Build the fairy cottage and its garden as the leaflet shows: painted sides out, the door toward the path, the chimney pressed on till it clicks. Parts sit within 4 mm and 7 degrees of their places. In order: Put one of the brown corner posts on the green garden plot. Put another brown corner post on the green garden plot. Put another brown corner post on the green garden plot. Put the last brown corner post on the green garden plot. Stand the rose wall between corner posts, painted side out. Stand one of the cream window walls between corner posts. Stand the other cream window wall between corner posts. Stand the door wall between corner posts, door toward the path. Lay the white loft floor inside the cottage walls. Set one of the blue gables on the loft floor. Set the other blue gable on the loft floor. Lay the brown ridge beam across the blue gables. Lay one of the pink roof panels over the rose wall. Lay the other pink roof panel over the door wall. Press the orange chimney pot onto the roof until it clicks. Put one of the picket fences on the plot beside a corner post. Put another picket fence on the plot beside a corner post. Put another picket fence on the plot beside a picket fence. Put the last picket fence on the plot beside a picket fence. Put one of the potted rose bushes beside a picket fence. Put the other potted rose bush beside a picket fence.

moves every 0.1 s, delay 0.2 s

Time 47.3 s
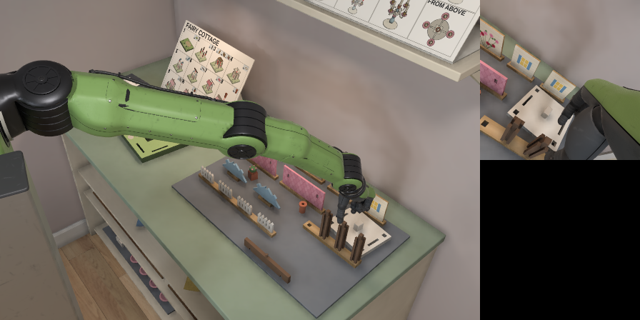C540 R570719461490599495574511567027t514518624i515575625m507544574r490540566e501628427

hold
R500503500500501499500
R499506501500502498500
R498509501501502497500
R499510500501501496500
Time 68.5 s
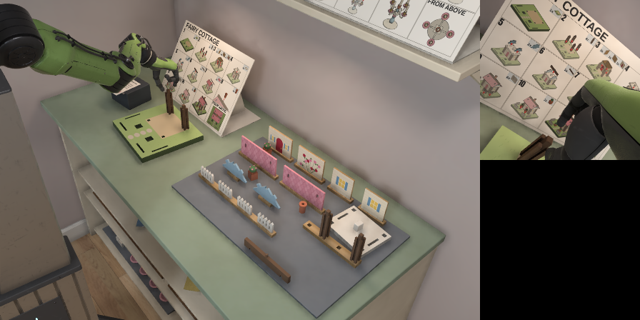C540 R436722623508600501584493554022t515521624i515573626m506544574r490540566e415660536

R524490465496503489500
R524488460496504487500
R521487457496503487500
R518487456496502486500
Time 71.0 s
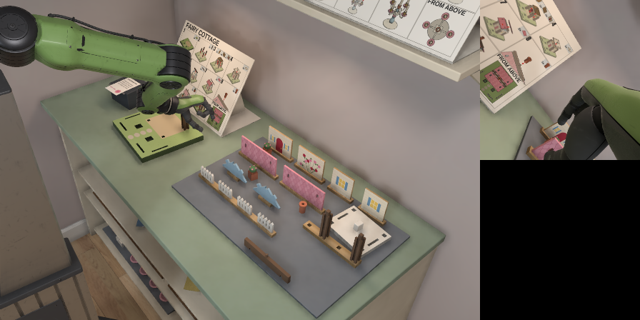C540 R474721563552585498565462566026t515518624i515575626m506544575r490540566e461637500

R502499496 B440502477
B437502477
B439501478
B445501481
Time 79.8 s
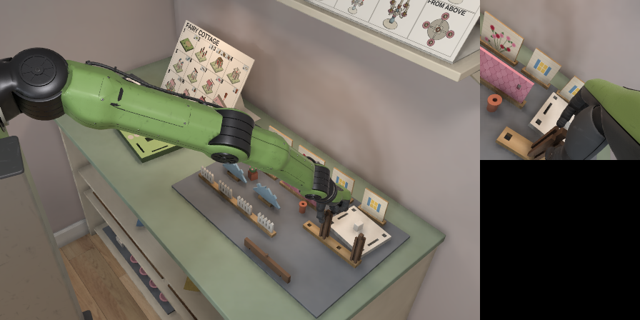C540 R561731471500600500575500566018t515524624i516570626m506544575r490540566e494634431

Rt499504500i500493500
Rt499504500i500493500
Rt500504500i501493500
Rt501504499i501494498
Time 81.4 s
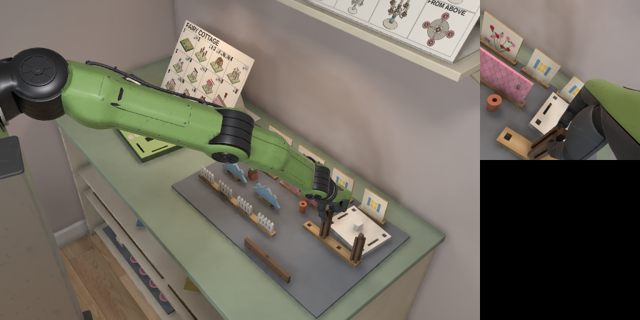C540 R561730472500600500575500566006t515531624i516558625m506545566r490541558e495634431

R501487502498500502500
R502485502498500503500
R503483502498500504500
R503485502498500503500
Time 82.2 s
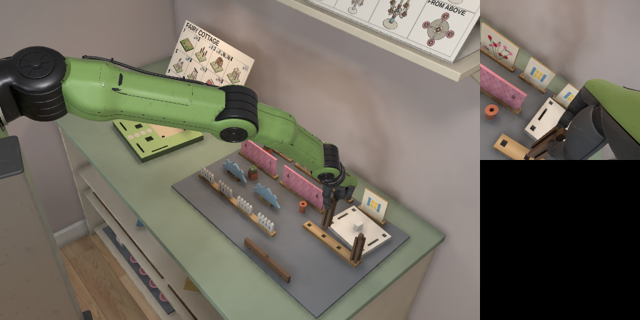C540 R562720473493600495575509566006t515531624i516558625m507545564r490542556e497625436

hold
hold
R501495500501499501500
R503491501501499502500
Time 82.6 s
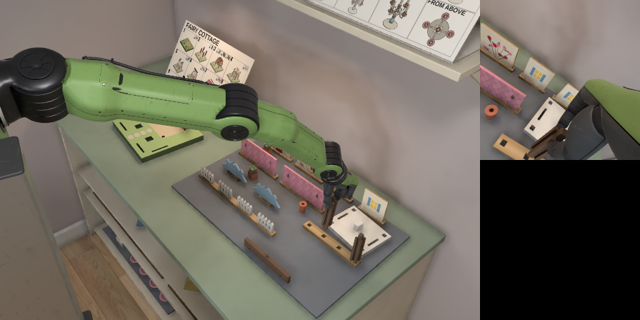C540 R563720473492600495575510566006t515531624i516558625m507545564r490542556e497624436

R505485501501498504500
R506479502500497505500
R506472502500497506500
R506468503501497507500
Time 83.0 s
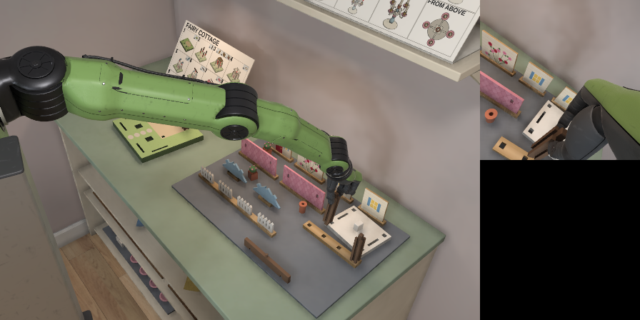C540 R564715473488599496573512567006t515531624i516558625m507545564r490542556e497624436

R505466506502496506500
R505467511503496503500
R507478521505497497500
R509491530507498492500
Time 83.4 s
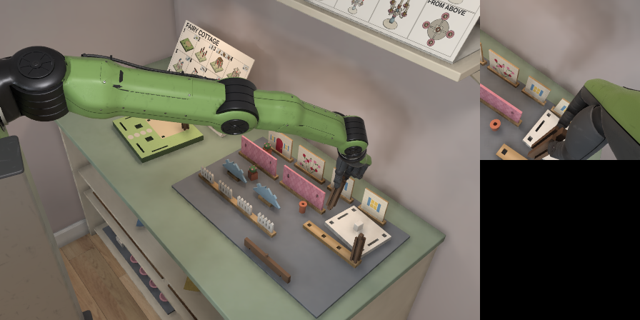C540 R566702475480598497568516571006t515531624i516558625m507545564r490542556e497623439

R510501533507500488500
R510507532506502487500
R508510529505503487500
R506510526505503487500
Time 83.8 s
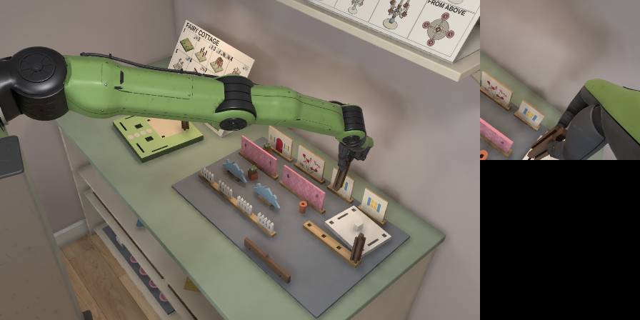C540 R571698488493600505568501573005t515531624i516558625m507545564r490542556e496624443

R504508525504504487500
R502506524504504488500
R500504523504505488500
R499503521503505488500
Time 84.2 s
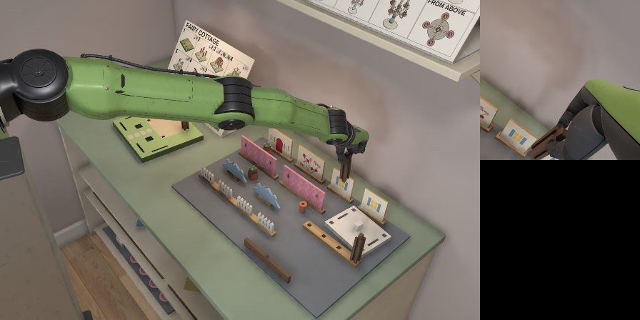C540 R574702499511599511570484569005t515531624i516558625m507545564r490542556e495626446

R497502519503505488500
R497502518503506489500
R495500517502507489500
R494499516502507490500
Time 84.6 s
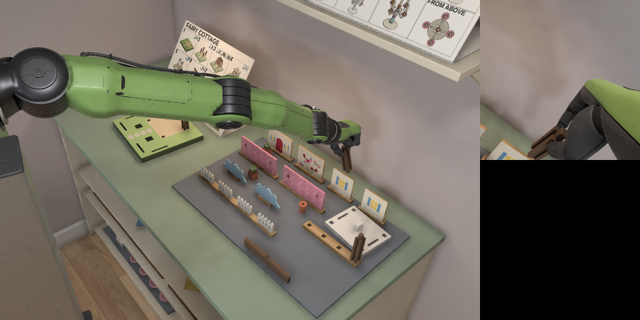C540 R574703508529595515571468563005t515531624i516558625m507545564r490542556e494627448

R493497516502507490500
R491496514501507490500
R489494513501507491500
R488493512501508491500
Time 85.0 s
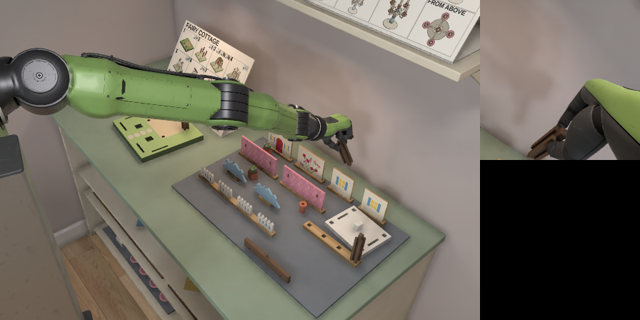C540 R572703515544589513572456554005t515531624i516558625m507545564r490542556e493629449

R486492512502509491500
R484492511501509492500
R483490509501510493500
R481488507500511495500
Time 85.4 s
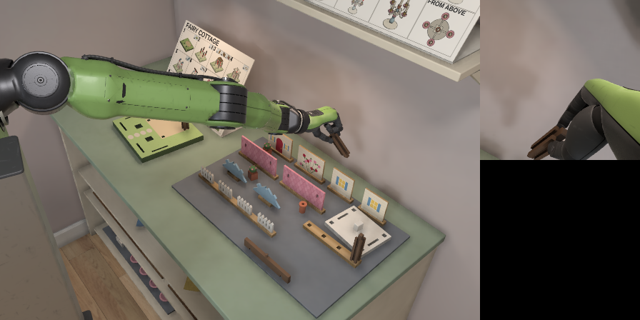C540 R567699520557582508572446544005t515531624i516558625m507545564r490542556e492630452

R479488506500511496500
R477488506500511496500
R474490506500512497500
R472489506500513499500
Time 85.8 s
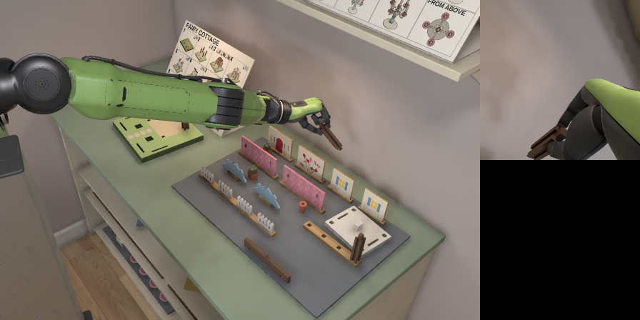C540 R559695523563578499574441533005t515531624i516558625m507545564r490542556e490632454

R470489507500514502500
R467489508499513504500
R462491511499512508500
R459493515500511511500
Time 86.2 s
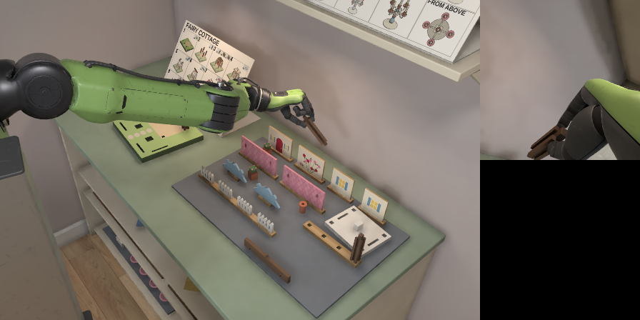C540 R547690525561578487579441518005t515531624i516558625m507545564r490542556e487637458

R460498521501508514500
R461500527502505516500
R461501531502502517500
R460501533503500517500
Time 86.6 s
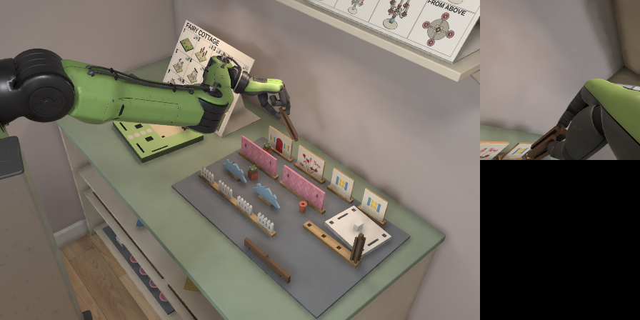C540 R529689532545587480589455506005t515531624i516558625m507545564r490542556e480642466

R460500534503498516500
R459499534503497516500
R459500535504495515500
R460503535504494514500
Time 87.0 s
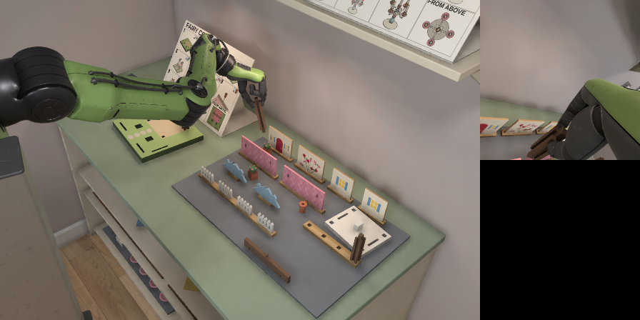C540 R511689546522596483597478506005t515531624i516558625m507545564r490542556e469645477

R463512532505492512500
R468524528505492509500
R480538517505493505500
R491545506505495502500
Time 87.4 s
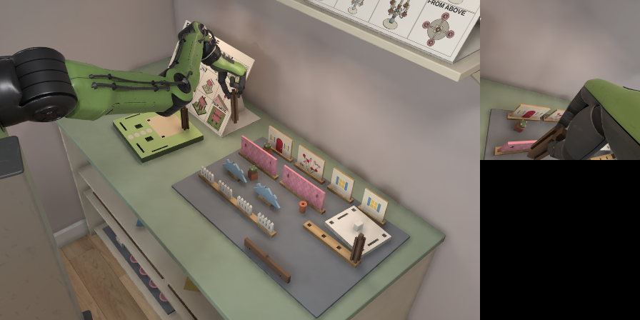C540 R494693561505599490599497514005t515531624i516558625m507545564r490542556e459645487

R498544499504496501500
R499537497503497501500
R500527496503498500500
R499519497502498500500
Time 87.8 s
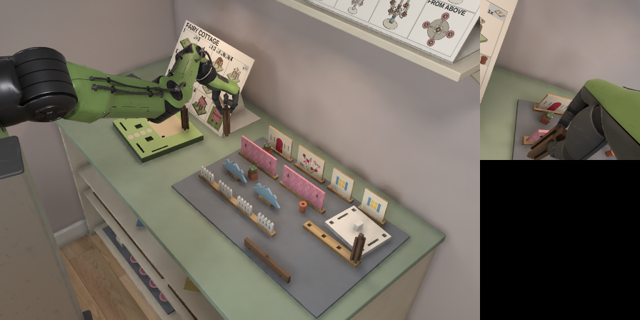C540 R490710563501600496598499521005t515531624i516558625m507545564r490542556e453650487

R499510498
hold
Rt503519494i503482493m500501499r500501500
hold
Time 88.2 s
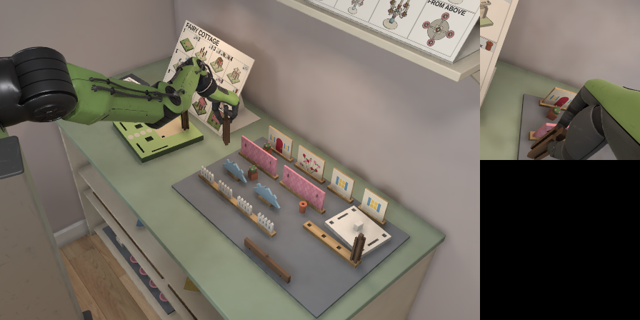C540 R490718562501600498597499524005t515531624i516558625m507545564r490542556e452653485

B500500501
R500499500 B500500509
B500500526
R498499501 B500500544
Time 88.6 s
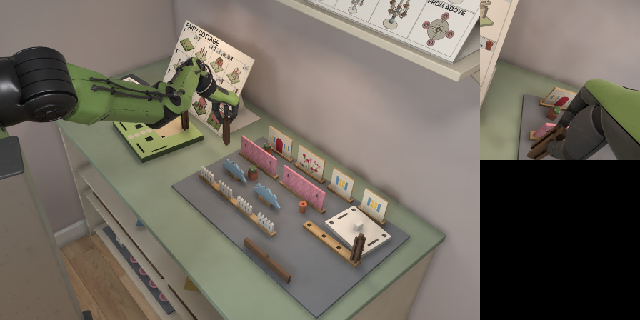C540 R490717562501600498597499524006t516531624i516558625m507546563r490543556e452653485

B500500557
R497499500 B500500564
B499500566
R500500499 B499500560
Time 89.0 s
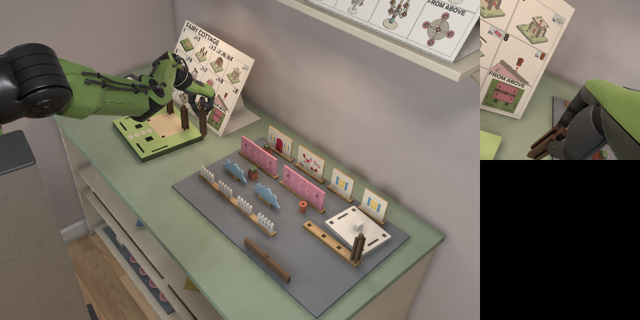C540 R466717575501600498593499537006t516531624i516558625m507546563r490543556e441653492

B500500549
B500500533
R501500500 B500500516
R503500500
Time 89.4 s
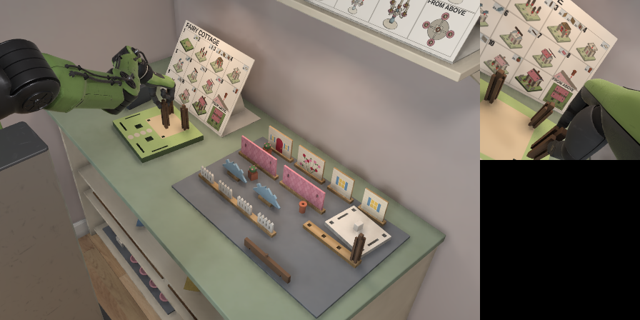C540 R435717586502600499586499551006t516531624i516558625m507546563r490543556e423653500

hold
hold
hold
hold
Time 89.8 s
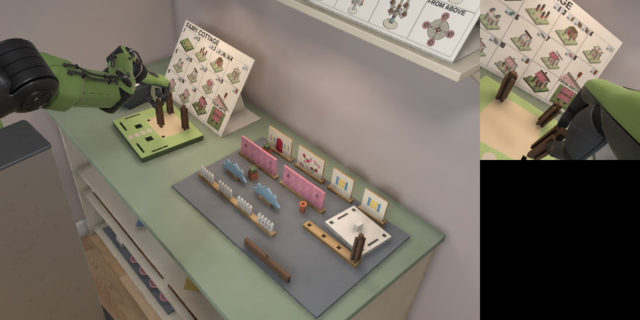C540 R433717586502600499585499553006t516531624i516558625m507546563r490543556e420653501

hold
R500504500e500504500
R501510500e500510500
R500513500e500514500
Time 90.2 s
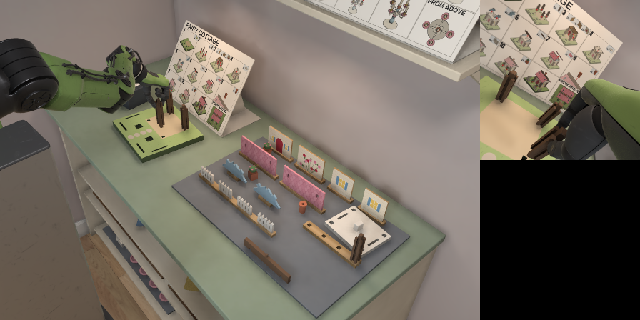C540 R432717587502600499585499553006t516531624i516558625m507546563r490543556e420653501

R499510500e500511500
Re500505500
hold
hold
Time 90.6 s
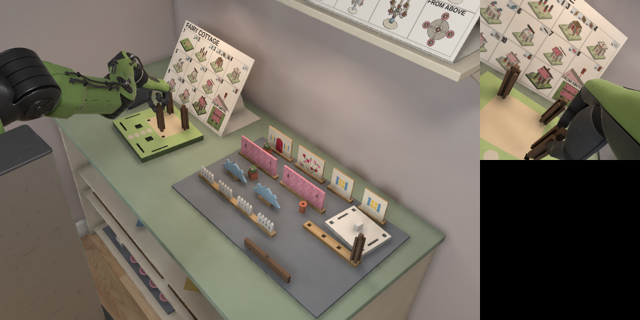C540 R432722587502600498585499553006t516531624i516558625m507546563r490543556e420657501

hold
hold
R500497500500500499500
R500494500
R501496499501499499500
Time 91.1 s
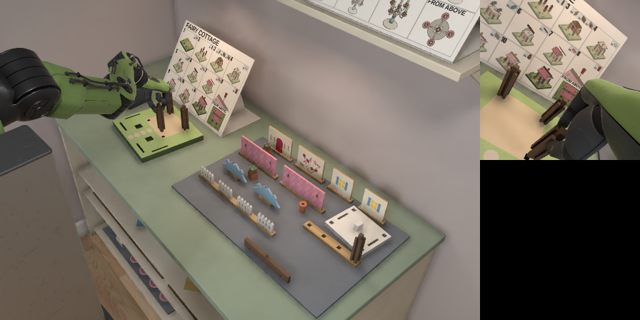C540 R432722587502600499585499553006t516531624i516558625m507546563r490543556e420658501

R500501499
R501506499
R501510499500500501500
R501511499501500501500
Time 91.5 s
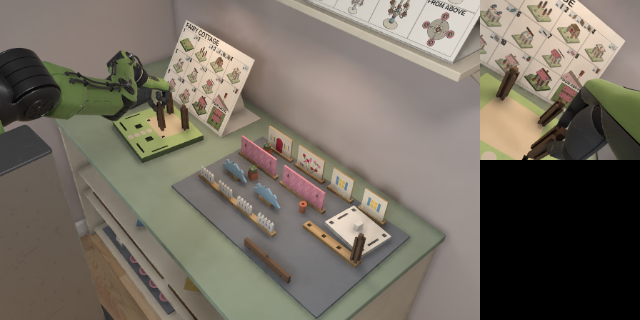C540 R433721586503600499585497553006t516531624i516558625m507546563r490543556e421658501

R500509500501499501500
R500505500
hold
hold
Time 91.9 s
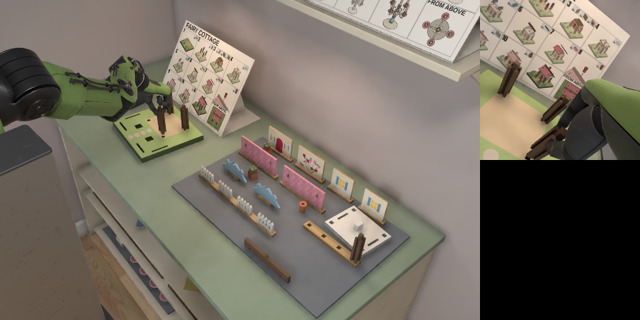C540 R433725586502600500584498554006t516531624i516558625m507546563r490543556e421659500

R500500499
R500502499
R501503499
R500503500
R500503500500500501500
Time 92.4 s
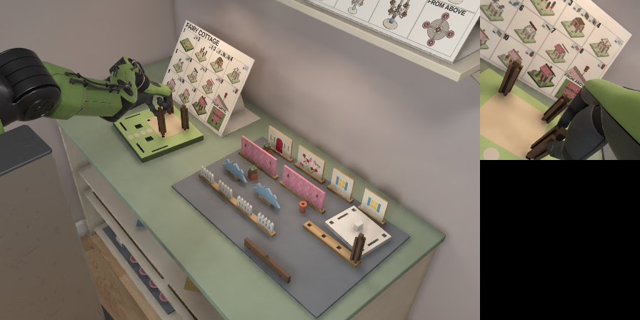C540 R433726586502600500584498554006t516531624i516558625m507546563r490543556e421659500

R500504500
R500504500
R500503499501500500500
R500503499
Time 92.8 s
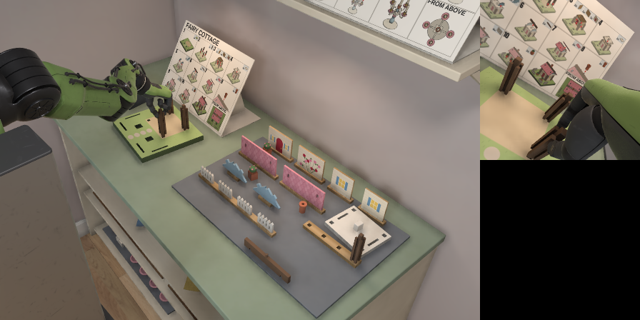C540 R433727586501600500584499554006t516531624i516558625m507546563r490543556e420659501

R500504499
R500503500500500501500
hold
R500500500500500500500
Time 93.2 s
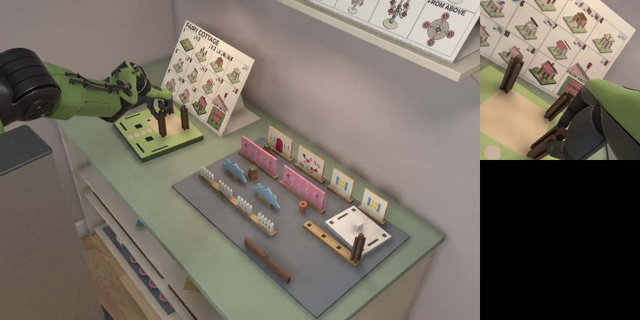C540 R433729586500600501584499554006t516531624i516558625m507546563r490543556e420659500

hold
hold
hold
hold
R500501500t501519494
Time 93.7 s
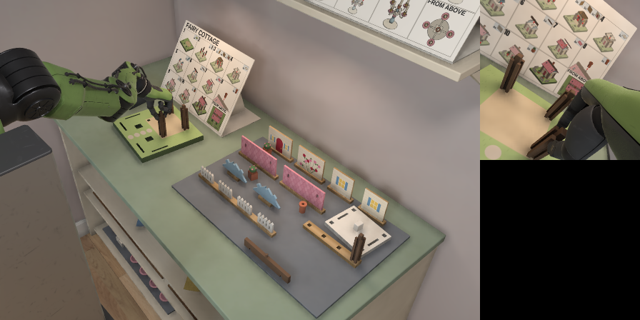C540 R434729586500600501584499554006t516531624i516558625m507546563r490543556e419659500

R501502500
R501503500
R500503500500500500500
R500503500
R500503500501500500500
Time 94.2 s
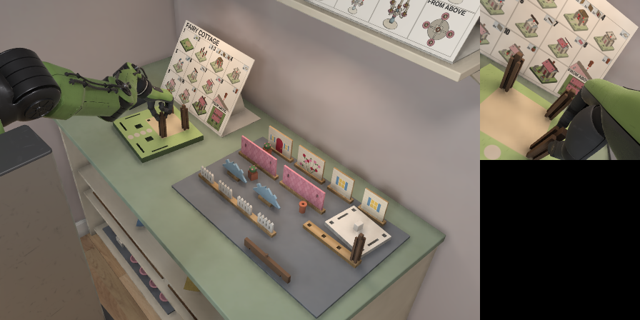C540 R434730586500600501584500554006t515531624i516558625m507546563r490543556e419659501

hold
hold
hold
R501502499
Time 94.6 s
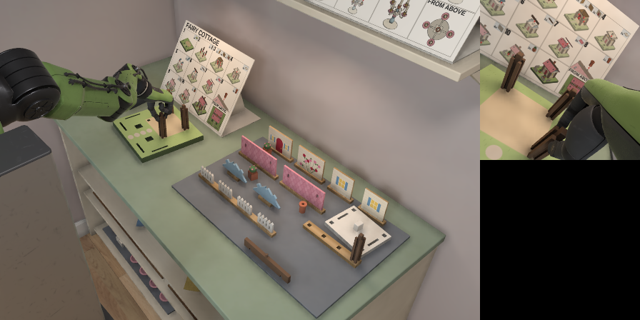C540 R434731586499600502584500555006t515531624i516558625m507546563r490543556e419659501

R502503499
R502504498500501500500
R501505498
R501506499500500500500
hold
R500501500
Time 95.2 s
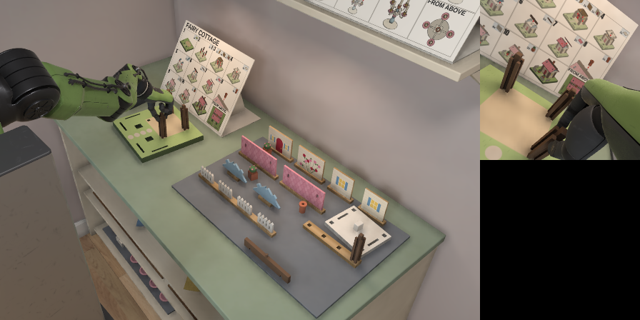C540 R434731586499600503584500554006t515531624i516558625m507546563r490543556e419659501

hold
R501501500
hold
hold
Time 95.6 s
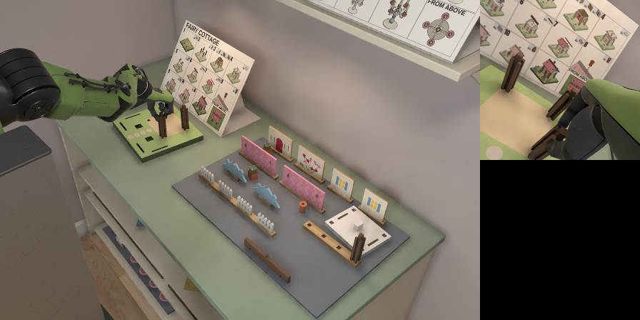C540 R434731586499600503584500554006t515531624i516558625m507546563r490543556e419659501

hold
R501501499t501513496i502487495
Rt501504499i501496499
Rt500499500i500501500
R500501499t500498500i500502500
R500501499t500497500i499503500
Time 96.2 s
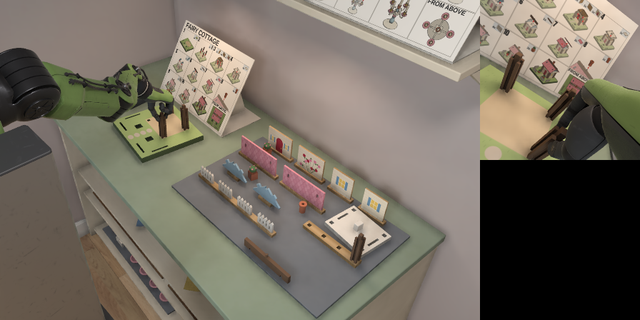C540 R434731586499600503584499554007t515531624i516559625m507546563r490543556e419659500

Rt500496500i499505500m500500501
R500500499500500500500t500492500i499511500m500501503r500498504
Rt500496500i500508500m500499505r500497506
Rm500498508r500497507
